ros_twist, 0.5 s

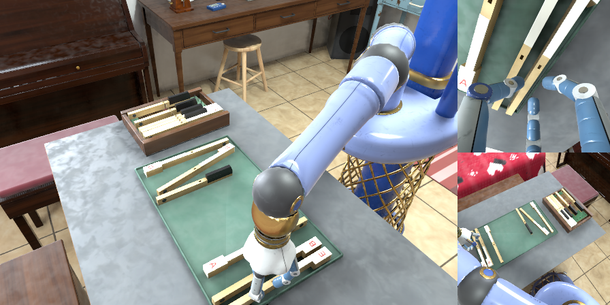R 644 272 57, 1 0 -100, -1 100 0, 30, tips 0 -23 146, 20 11 146, -20 11 147. Base. Camera 878 526 675, -39 -65 -65, -86 52 0

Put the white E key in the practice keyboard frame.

twist: {linear: {x: 0.010, y: 0.003, z: -0.053}, angular: {x: -0.01, y: 0.03, z: 0.00}}
gripper: {position: 0.031}
thumb: {thumb_x: 0.000, thumb_y: 0.000, thumb_z: 0.000}
index: {index_x: 0.000, index_y: 0.000, index_z: 0.000}
middle: {middle_x: 0.000, middle_y: 0.000, middle_z: 0.000}
cmd_vel: {linear: {x: 0.000, y: 0.000}, angular: {z: 0.000}}
